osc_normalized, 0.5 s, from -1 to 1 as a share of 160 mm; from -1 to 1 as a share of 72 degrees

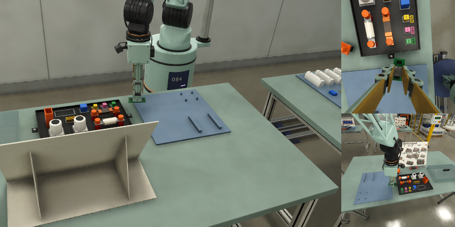R 537 -386 888, 1 2 -100, -97 26 0, 23. Base. Camera 1671 -790 1617, -74 37 -56, 38 92 10

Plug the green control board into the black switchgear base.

[-0.125, -0.710, 0.066, -0.004, 0.000, 0.089, 1.00, 0.000, 0.000, 0.000]
